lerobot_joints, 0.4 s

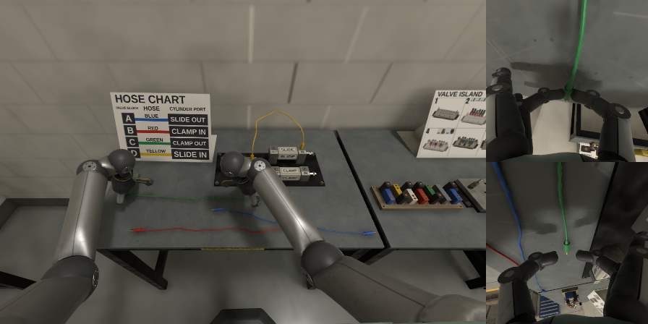R joints 28 -6 -27 76 -45 -113 71, 560 -69 44, 13 -38 -92, 99 0 14, 25, tips 0 -22 129, 23 101 131, 0 21 131, -23 102 129. L joints 24 20 6 75 -63 -95 50, 582 450 30, 9 37 -92, -100 2 -9, 7, tips 0 14 129, 23 -89 140, 0 -10 130, -23 -82 143. Torso joints 847. Base. Camera 134 0 720, 66 -2 -75, -3 -100 0
{"right_j1.pos": 27.6, "right_j2.pos": -5.8, "right_j3.pos": -26.7, "right_j4.pos": 76.3, "right_j5.pos": -45.3, "right_j6.pos": -112.6, "right_j7.pos": 71.0, "right_grip.pos": 20, "right_thumb_x.pos": 0.0, "right_thumb_y.pos": -22.3, "right_thumb_z.pos": 128.9, "right_index_x.pos": 23.0, "right_index_y.pos": 100.7, "right_index_z.pos": 131.0, "right_middle_x.pos": 0.0, "right_middle_y.pos": 20.6, "right_middle_z.pos": 130.6, "right_ring_x.pos": -23.0, "right_ring_y.pos": 102.5, "right_ring_z.pos": 129.4, "left_j1.pos": 24.3, "left_j2.pos": 20.4, "left_j3.pos": 5.8, "left_j4.pos": 75.4, "left_j5.pos": -62.5, "left_j6.pos": -94.8, "left_j7.pos": 49.5, "left_grip.pos": 6, "left_thumb_x.pos": 0.0, "left_thumb_y.pos": 14.5, "left_thumb_z.pos": 128.6, "left_index_x.pos": 23.0, "left_index_y.pos": -89.1, "left_index_z.pos": 139.8, "left_middle_x.pos": 0.0, "left_middle_y.pos": -10.4, "left_middle_z.pos": 130.2, "left_ring_x.pos": -23.0, "left_ring_y.pos": -82.4, "left_ring_z.pos": 143.0, "t1.pos": 846.6, "forward.pos": 0.0, "left.pos": 0.0, "turn_left.pos": 0.0}

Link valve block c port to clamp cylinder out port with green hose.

{"right_j1.pos": 27.6, "right_j2.pos": -5.8, "right_j3.pos": -26.7, "right_j4.pos": 76.2, "right_j5.pos": -45.3, "right_j6.pos": -112.6, "right_j7.pos": 71.0, "right_grip.pos": 20, "right_thumb_x.pos": 0.0, "right_thumb_y.pos": -22.5, "right_thumb_z.pos": 128.6, "right_index_x.pos": 23.0, "right_index_y.pos": 103.4, "right_index_z.pos": 128.3, "right_middle_x.pos": 0.0, "right_middle_y.pos": 20.9, "right_middle_z.pos": 130.8, "right_ring_x.pos": -23.0, "right_ring_y.pos": 102.2, "right_ring_z.pos": 129.6, "left_j1.pos": 24.5, "left_j2.pos": 22.6, "left_j3.pos": 7.1, "left_j4.pos": 74.1, "left_j5.pos": -62.7, "left_j6.pos": -92.9, "left_j7.pos": 47.9, "left_grip.pos": 0, "left_thumb_x.pos": 0.0, "left_thumb_y.pos": 11.5, "left_thumb_z.pos": 127.1, "left_index_x.pos": 23.0, "left_index_y.pos": -88.8, "left_index_z.pos": 140.0, "left_middle_x.pos": 0.0, "left_middle_y.pos": -5.4, "left_middle_z.pos": 127.7, "left_ring_x.pos": -23.0, "left_ring_y.pos": -82.3, "left_ring_z.pos": 143.1, "t1.pos": 846.6, "forward.pos": 0.0, "left.pos": 0.0, "turn_left.pos": 0.0}
